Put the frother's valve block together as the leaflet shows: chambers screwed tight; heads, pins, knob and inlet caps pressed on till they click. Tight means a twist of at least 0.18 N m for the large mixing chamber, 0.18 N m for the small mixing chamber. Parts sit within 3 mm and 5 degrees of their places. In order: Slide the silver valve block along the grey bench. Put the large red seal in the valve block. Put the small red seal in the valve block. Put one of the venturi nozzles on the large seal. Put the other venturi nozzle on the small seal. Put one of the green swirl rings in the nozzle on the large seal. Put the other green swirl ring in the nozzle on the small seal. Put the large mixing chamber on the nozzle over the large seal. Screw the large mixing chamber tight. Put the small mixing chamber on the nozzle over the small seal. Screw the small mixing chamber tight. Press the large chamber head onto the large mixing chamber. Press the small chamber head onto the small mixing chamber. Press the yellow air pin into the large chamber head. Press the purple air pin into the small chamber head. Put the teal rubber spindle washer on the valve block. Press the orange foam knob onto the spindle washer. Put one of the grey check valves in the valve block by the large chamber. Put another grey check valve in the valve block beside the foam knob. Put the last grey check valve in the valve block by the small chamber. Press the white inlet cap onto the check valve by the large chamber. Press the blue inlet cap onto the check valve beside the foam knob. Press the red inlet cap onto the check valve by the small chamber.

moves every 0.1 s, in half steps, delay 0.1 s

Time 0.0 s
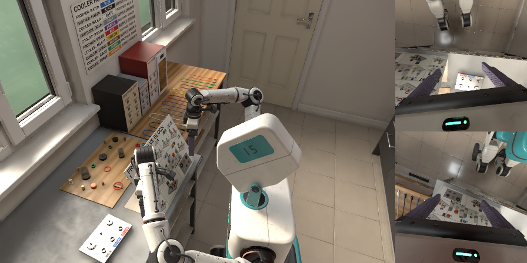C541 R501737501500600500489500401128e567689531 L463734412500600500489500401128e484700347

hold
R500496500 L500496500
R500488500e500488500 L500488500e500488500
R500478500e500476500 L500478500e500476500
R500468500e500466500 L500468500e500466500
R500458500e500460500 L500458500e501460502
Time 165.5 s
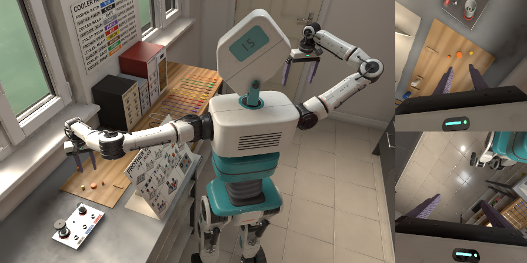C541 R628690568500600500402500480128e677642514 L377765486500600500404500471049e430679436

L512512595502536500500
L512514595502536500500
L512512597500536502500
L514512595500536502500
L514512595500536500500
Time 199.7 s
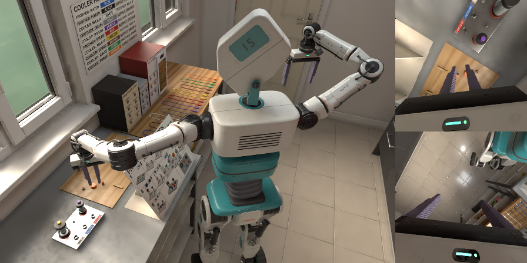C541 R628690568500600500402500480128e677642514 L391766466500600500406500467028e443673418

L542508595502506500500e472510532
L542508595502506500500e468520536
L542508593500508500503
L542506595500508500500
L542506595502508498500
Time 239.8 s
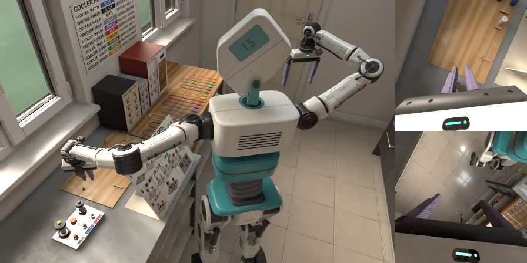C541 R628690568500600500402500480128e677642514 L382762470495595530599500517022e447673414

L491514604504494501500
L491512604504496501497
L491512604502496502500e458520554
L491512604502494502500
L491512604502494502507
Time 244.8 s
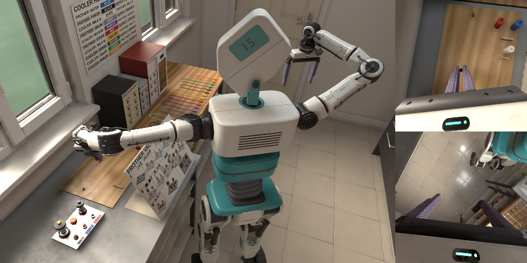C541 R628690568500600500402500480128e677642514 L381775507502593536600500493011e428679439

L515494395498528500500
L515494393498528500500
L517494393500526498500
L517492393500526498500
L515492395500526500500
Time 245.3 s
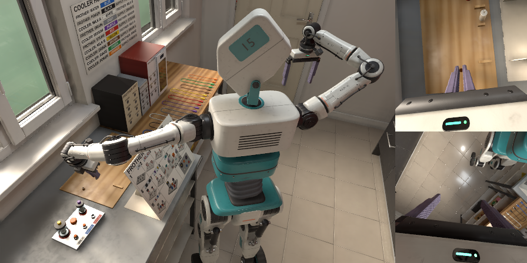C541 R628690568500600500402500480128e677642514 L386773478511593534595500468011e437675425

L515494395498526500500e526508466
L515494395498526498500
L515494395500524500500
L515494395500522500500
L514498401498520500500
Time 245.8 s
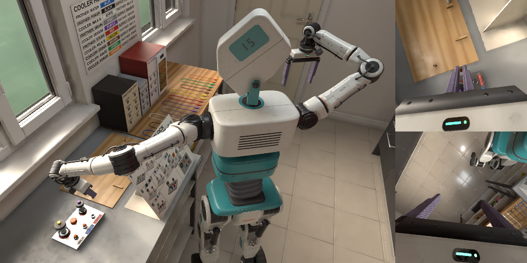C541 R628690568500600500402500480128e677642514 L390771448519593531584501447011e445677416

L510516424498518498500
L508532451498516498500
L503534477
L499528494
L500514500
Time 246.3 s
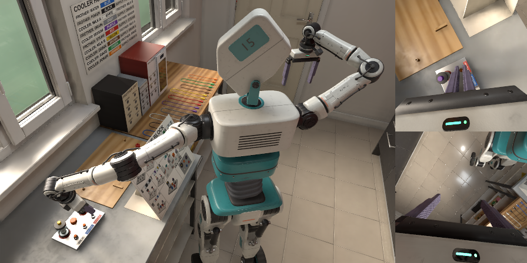C541 R628690568500600500402500480128e677642514 L392777433523593527577499436011e446682414

L500504500500500502500
hold
hold
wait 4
L500502500
L500506500
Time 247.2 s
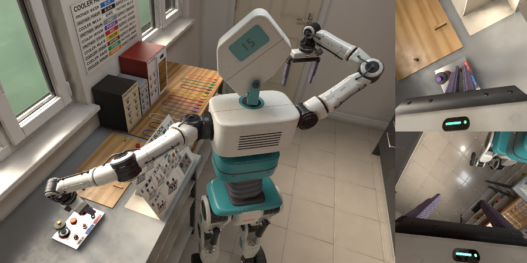C541 R628690568500600500402500480128e677642514 L392778433522594527577500436011e446683414

L500510500
L500510500
L500510500
L500512500
L500512500
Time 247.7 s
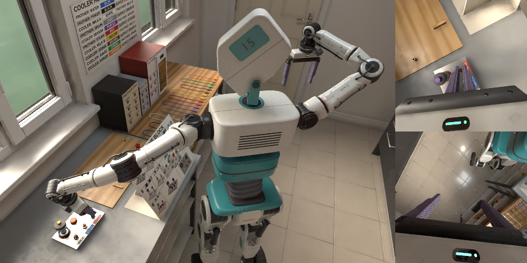C541 R628690568500600500402500480128e677642514 L393780433522594527577500436011e445684414

L500512500
hold
L500502500
hold
hold
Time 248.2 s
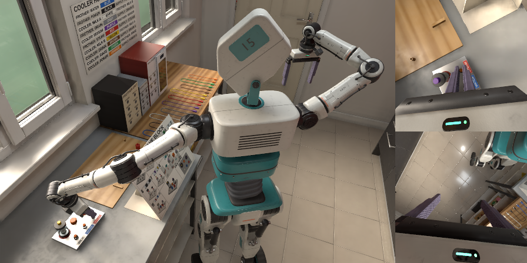C541 R628690568500600500402500480128e677642514 L393782433522594527577500436011e445686415

L500500500500500500515
L500500500500500500511
hold
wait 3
L500494500
L501480504
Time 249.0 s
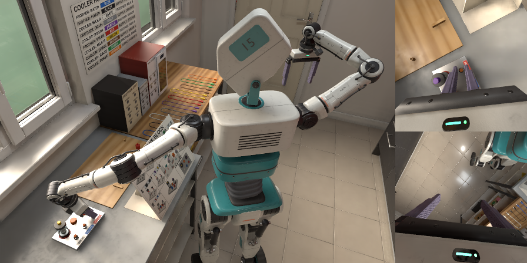C541 R628690568500600500402500480128e677642514 L393782433522594527577500436022e445686415

L508468519498500500500
L520468548496500502505
L530476573497500504504
L536484588495502505500
L538490592493502505507
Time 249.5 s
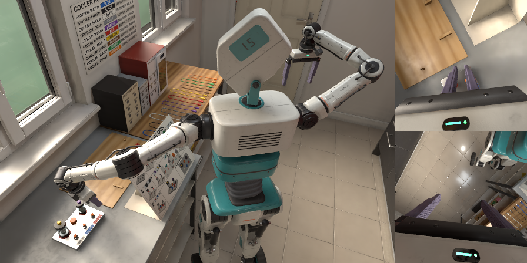C541 R628690568500600500402500480128e677642514 L397775446520595524577500436022e448677412

L538494594493500505500
L536494594493500507506
L536494594493502509500
L538494594491502509503
L538492594491500507500
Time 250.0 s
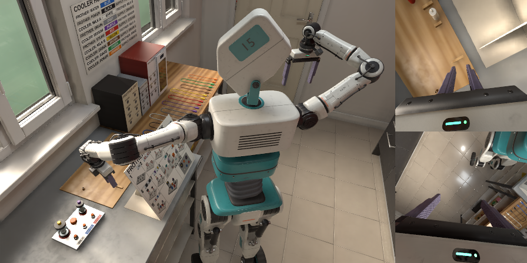C541 R628690568500600500402500480128e677642514 L408773472513598515576500435036e445667417

L538492594491500507500
L538494594491500507500e463504545
L538494592491500507500e460518549
L536494592493500509500e459526556
L536494592493500507504e458536562
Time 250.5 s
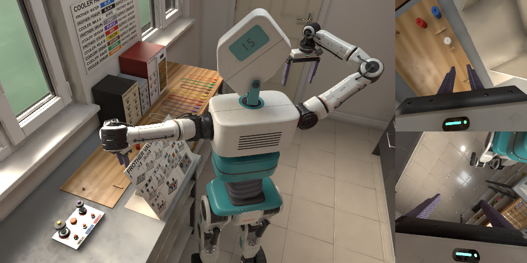C541 R628690568500600500402500480128e677642514 L418771498506600506575500434036e435666431

L536496590493500505500e458548566
L530506579495500505500
L521524554497500504500
L512534531499500504497
L506530513
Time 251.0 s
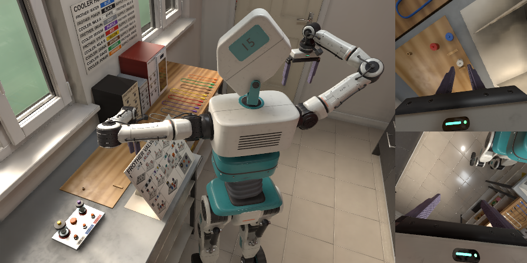C541 R628690568500600500402500480128e677642514 L426774518501600500575499434040e425678448

L502520502
L500510498
hold
hold
hold
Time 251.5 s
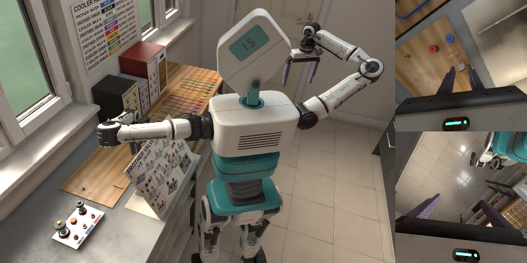C541 R628690568500600500402500480128e677642514 L427778519500600500575500434037e424680450

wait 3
L500526502
L498548502
L498546502
L500532500
L500516500
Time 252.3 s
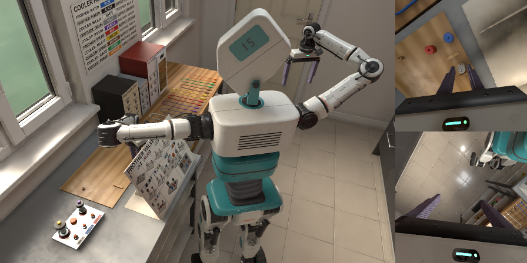C541 R628690568500600500402500480128e677642514 L426785520500600500575500434037e423683453

L500506500
hold
hold
L500500500500502500463
hold
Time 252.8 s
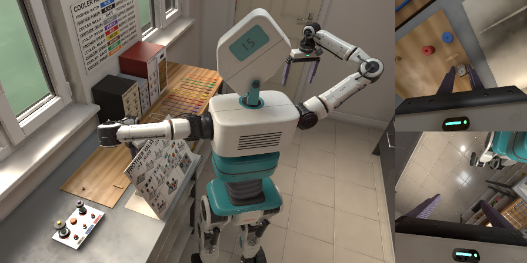C541 R628690568500600500402500480128e677642514 L426788520500600500575500434037e423683454

hold
hold
hold
hold
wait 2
L500480498
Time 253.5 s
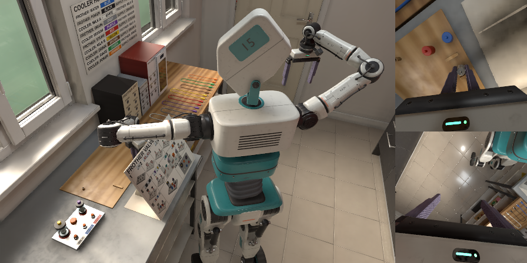C541 R628690568500600500402500480128e677642514 L426788520500600500575500434024e423683454

L497460492
L488444469
L479440444500502498500
L468456421500506498500
L462478406498506500500e538446433
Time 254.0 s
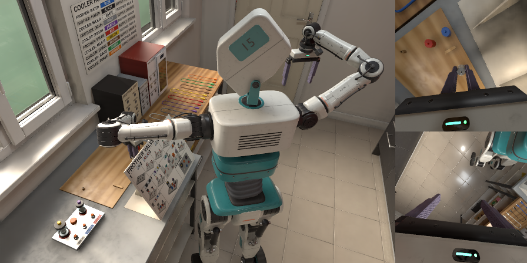C541 R628690568500600500402500480128e677642514 L424777513500600500574500433024e426675446

L461492400498506500500e540454438
L461496400500508500500e542460446
L459498400500508500500
L459500400498510500500
L457500401498510500500
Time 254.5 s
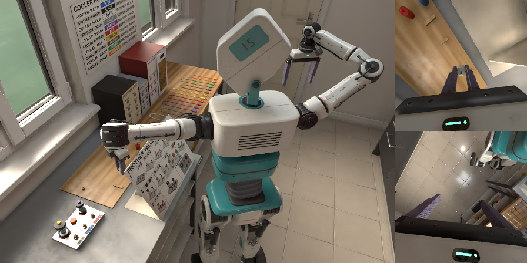C541 R628690568500600500402500480128e677642514 L413773486500600501569501428024e437662429

L459500400500510500500
L459498400498510500500
L459498400498510500500e530508464
L459500400498512500500
L459500400500512500500
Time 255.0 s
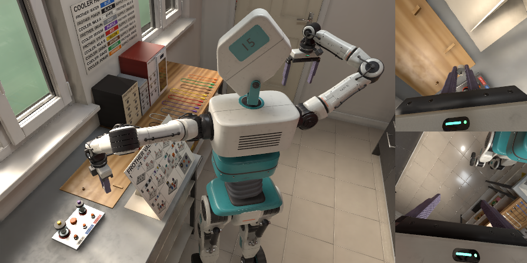C541 R628690568500600500402500480128e677642514 L402773457500600500562500422024e447660419

L461498400498510500500
L461498400498508500500
L459500400498508500500
L459500400500508500500
L459500402500508500500
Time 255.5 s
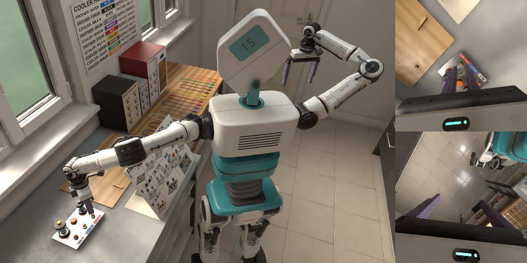C541 R628690568500600500402500480128e677642514 L390773429500600500555500416024e452666412

L462504408498506500500
L471520431498504502500
L480536456498504502500
L489536479
L495526495
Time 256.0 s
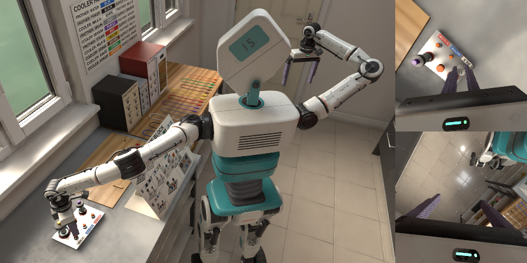C541 R628690568500600500402500480128e677642514 L382777408500600501550501413024e450677411

L500512498
L500504500
hold
hold
hold
hold
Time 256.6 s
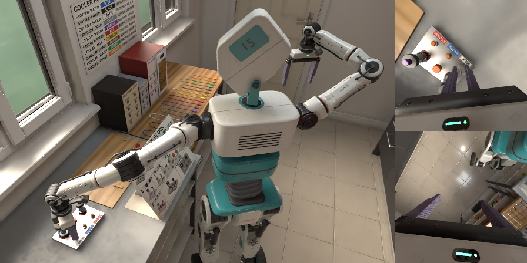C541 R628690568500600500402500480128e677642514 L381781407500600500550500413024e449680412

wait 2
L502502500
L502506500
L502510500
L500510500
L500510500
L500514500
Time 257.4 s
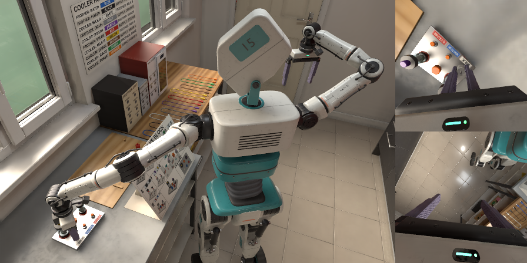C541 R628690568500600500402500480128e677642514 L382782407500600500550500413024e449680411

L500518500
L500520500
L500512500
L500510500
L500516500
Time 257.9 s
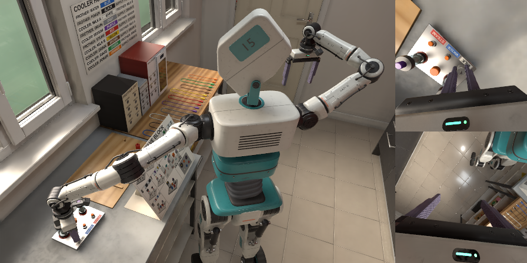C541 R629690568500600500402500480128e677642514 L382785407499600500550500413024e448682412

L500518500
L498502500
L500502500
hold
hold
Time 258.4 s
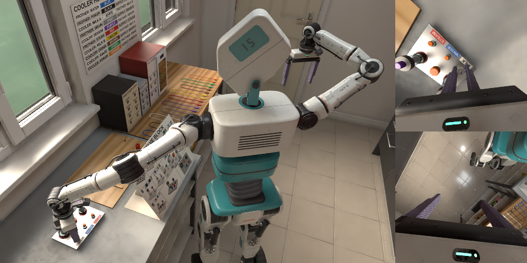C541 R628690568500600500402500480128e677642514 L382785407500600500550500413024e448683412

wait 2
L500502500500500500514
L500502500500500498511
hold
L500502500500500500500
L502502500
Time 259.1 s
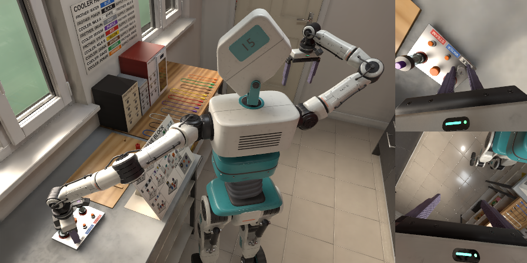C541 R628690568500600500402500480128e677642514 L381786407500600500550500413035e448683412

hold
hold
hold
hold
Le489486509
Le480474519
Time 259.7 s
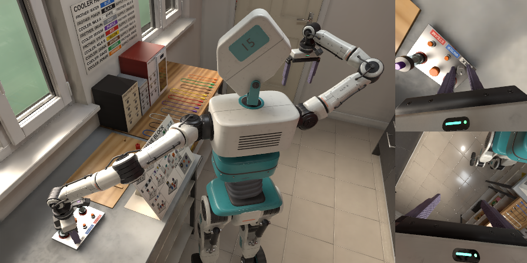C541 R628690568500600500402500480128e677642514 L382786407500600500550500413035e448683412

Le481470523
Le479472525
Le479474527
Le477480527
hold
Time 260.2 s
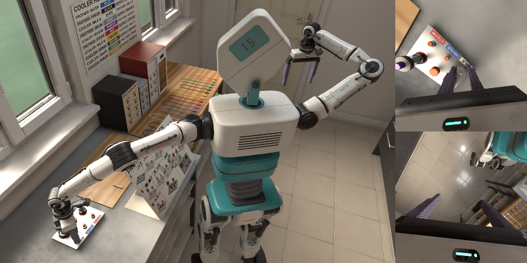C541 R628690568500600500402500480128e677642514 L382786407500600500550500413035e442675418

hold
hold
L500480500
L500458502e515474490
L502430504
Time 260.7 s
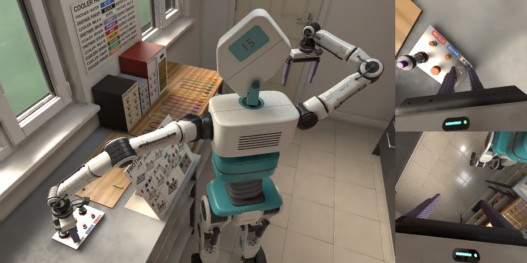C541 R628690568500600500402500480128e677642514 L382783407500600500550500413035e441673420

L504412512
L513414537
L520430564502498500500
L527454585
L531478599502496498500
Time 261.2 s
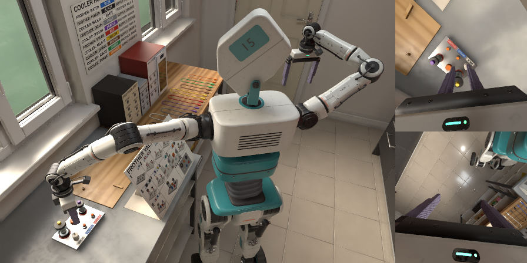C541 R628690568500600500402500480128e677642514 L385762417499600500551500414035e448656420

L531496603500496498500
L531506603500496500500
L533510603502496500500e489470542
L533508603502496500500
L535508602502494498500
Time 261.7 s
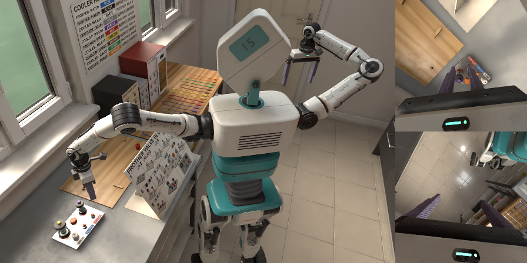C541 R628690568500600500402500480128e677642514 L394762446500600499554499416035e448644430

L537510600502494498505
L539510600502494500500
L539508600502494500500
L541508598502494500497
L543510597502494500500
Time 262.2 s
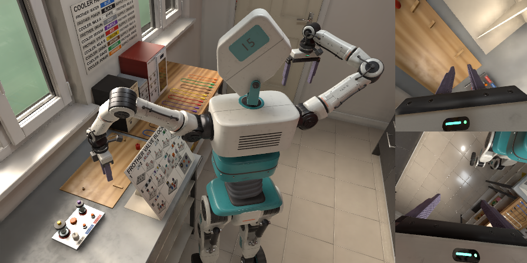C541 R628690568500600500402500480128e677642514 L404764474500600499559499419040e443639444

L545508597502494500500e484492565
L545508597500494500500e487494570
L546508595e489500568
L548508595502496500500e490502566
L550508594502494500500e495502569
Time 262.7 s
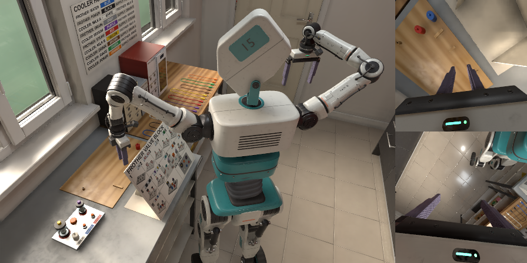C541 R628690568500600500402500480128e677642514 L417767501500600499562499422037e439638463

L550508594502494500500e497504573
L550508594
L550508594502498500500e496518561
L550510592502496500500e490528550
L547512587e490530548
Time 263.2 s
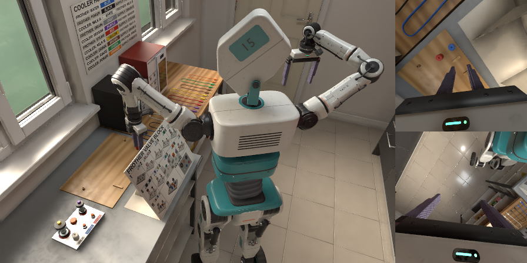C541 R628690568500600500402500480128e677642514 L431769528500600499566499425037e438640483

L537524566504498499500e497528553
L523538541e500526550
L509536521e501522536
L501526506
L500514500
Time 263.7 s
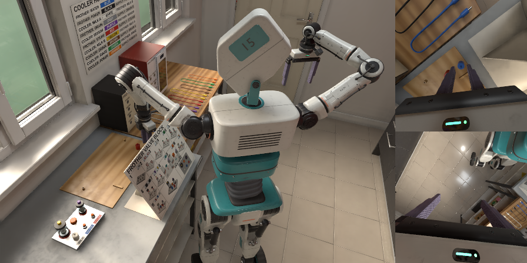C541 R628690568500600500402500480128e677642514 L438777541500600500567500426037e437647497

hold
hold
hold
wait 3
L500524500
L502546502
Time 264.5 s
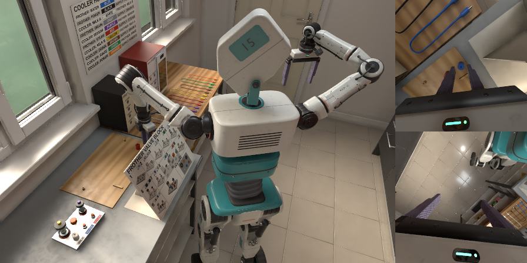C541 R628690568500600500402500480128e677642514 L438778540500600500567500426037e437648498

L500544502
L500530502500500500500
L500516500
hold
hold
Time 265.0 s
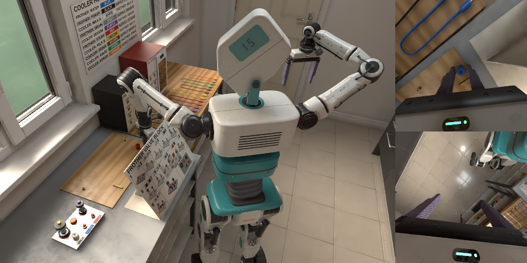C541 R628690568500600500402500480128e677642514 L438788541500600500567500426037e436654504

L500500500500500500463
hold
hold
hold
hold
hold
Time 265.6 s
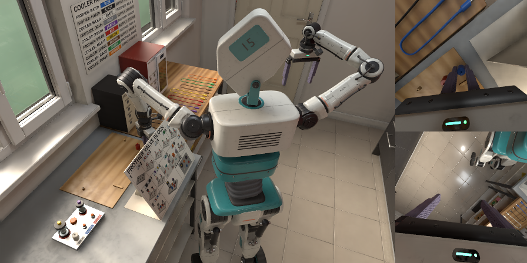C541 R628690568500600500402500480128e677642514 L438788541500600500567500426024e436654504

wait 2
L499484496
L495468489
L481466458
L469472427
L462482412e488476425
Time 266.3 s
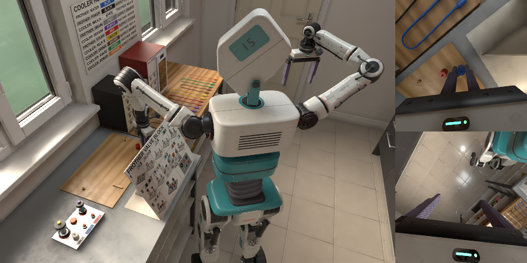C541 R628690568500600500402500480128e677642514 L435781534500600500567500426024e435650497

L460492406e493480430
L458494405e495484430
L459494402e497486430
L459494402e502486433
L458494405e506488435
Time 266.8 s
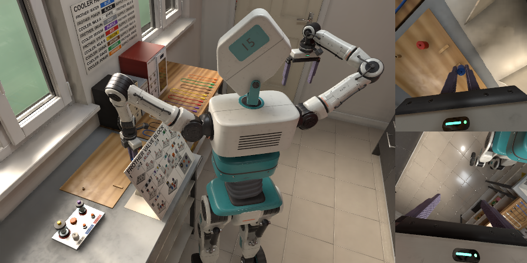C541 R628690568500600500402500480128e677642514 L424779508500600501567500426024e433645475

L456492405e510492434
L457492403e512494434
L457494403e512498436
L457494403e514502436
L457492403e516504437
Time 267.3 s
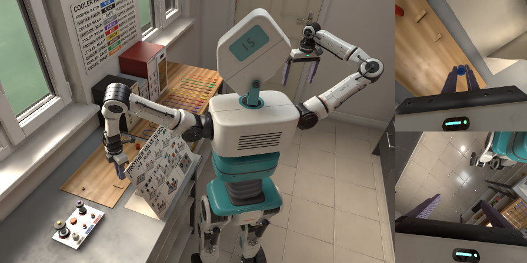C541 R628690568500600500402500480128e677642514 L413777481500600501567501426024e436643456

L459492402e518506439
L460494404e517512443
L459494404e517514445
L457492403e516518450
L457494403e514520454
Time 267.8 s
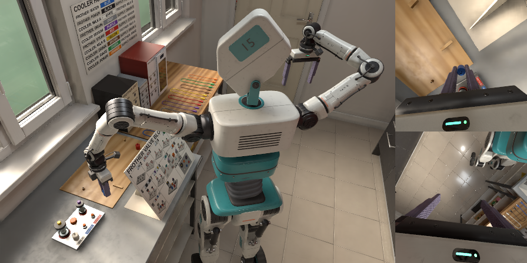C541 R628690568500600500402500480128e677642514 L401775454500600501567500426024e441646438

L458494405
L458494407
L460494406
L463498412
L472518435
